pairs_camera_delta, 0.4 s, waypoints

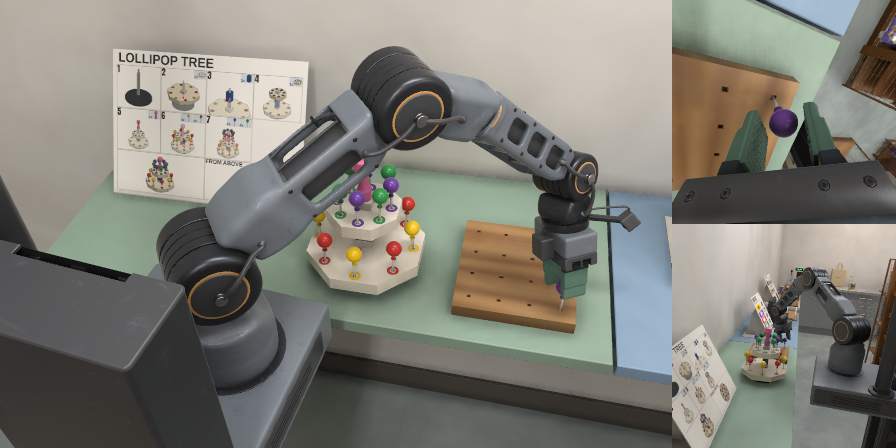R 365 93 1074, 14 90 41, 23 38 -90, 39. Base. Camera 894, -6 -74 -67

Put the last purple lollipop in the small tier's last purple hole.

position x=+0 y=+1 z=+0 rotation rx=+0.0 ry=+0.0 rz=-0.1 grip=-18 | base forward=+0 left=+0 turn_left=+0.0
